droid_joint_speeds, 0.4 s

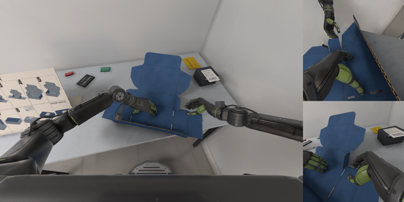R joints 60 73 -101 113 -1 -7 130, 419 -200 870, 2 73 -69, 100 -6 -3, 29, tips 15 25 124, 21 68 125, 4 69 125, -13 67 122, -27 71 109. L joints 41 33 -62 95 75 -57 -52, 425 41 814, 14 -5 -99, 8 100 -4, 96, tips 15 16 120, 21 -101 125, 4 -107 125, -13 -107 122, -28 -104 102. Torso joints 460. Base. Head 0 55. Camera 93 -1 1418, 57 0 -82, 0 -100 0

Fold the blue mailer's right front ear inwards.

[0.07, 0.34, -0.18, 0.33, -0.29, 0.05, -0.50, 0.82, 0.001, 0.013, 0.000, 0.000, -0.015, 0.000, 0.000, -0.015, 0.000, 0.000, -0.020, 0.000, 0.000, -0.017, 0.000, 0.00, 0.00, 0.00, 0.00, 0.00, 0.00, 0.00, 0.07, 0.000, 0.000, 0.000, 0.000, 0.000, 0.000, 0.001, 0.004, 0.001, 0.000, 0.000, 0.000, 0.000, 0.000, 0.000, 0.000, 0.000, 0.000, 0.000, 0.00, 0.00]
